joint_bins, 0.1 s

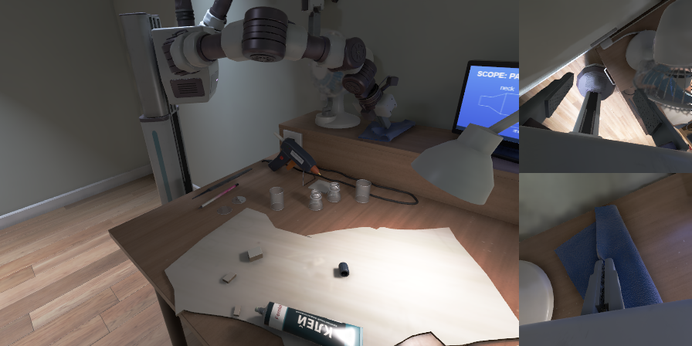R joints 102 48 -117 81 -33 7 94, 704 -281 133, 55 33 -77, 57 -82 5, 2. L joints 152 -10 -146 77 -28 72 -172, 514 -6 397, 0 0 -100, 0 -100 0, 104. Torso joints 634. Camera 324 -1165 428, -4 90 -44, 100 1 -7

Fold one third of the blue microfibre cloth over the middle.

128 128 128 128 128 128 128 1 128 128 128 128 128 128 128 255 128
